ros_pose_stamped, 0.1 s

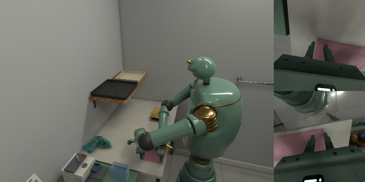R 278 130 47, 0 -7 -100, -2 100 -7, 30. L 417 141 42, -3 -7 -100, 1 -100 7, 30. Base. Camera 146 1019 1010, 29 -85 -43, -95 -30 -3
right_pose: {position: {x: 0.2780, y: 0.1301, z: 0.0474}, orientation: {x: -0.008, y: 0.999, z: -0.033, w: 0.001}}
right_gripper: {position: 0.0297}
left_pose: {position: {x: 0.4171, y: 0.1407, z: 0.0420}, orientation: {x: 0.999, y: 0.003, z: -0.013, w: 0.035}}
left_gripper: {position: 0.0296}
base: {forward: 0.0000, left: 0.0000, turn_left: 0.000}

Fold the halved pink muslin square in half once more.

right_pose: {position: {x: 0.2778, y: 0.1363, z: 0.0400}, orientation: {x: -0.003, y: 0.999, z: -0.036, w: 0.004}}
left_pose: {position: {x: 0.4171, y: 0.1403, z: 0.0381}, orientation: {x: 0.999, y: 0.003, z: -0.013, w: 0.034}}
base: {forward: 0.0000, left: 0.0002, turn_left: 0.000}
